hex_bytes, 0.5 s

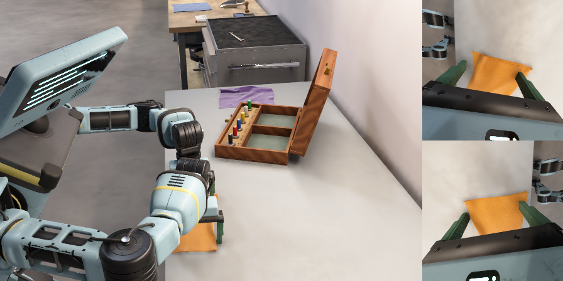R -67 781 933, -1 100 3, -100 -1 -9, 110. L -86 780 1119, 0 100 -4, 100 0 10, 109. Base. Camera 794, -2 47 88, 100 4 0

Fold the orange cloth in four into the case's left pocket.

8006D08068008008000097F992F7F1800800800009800800800
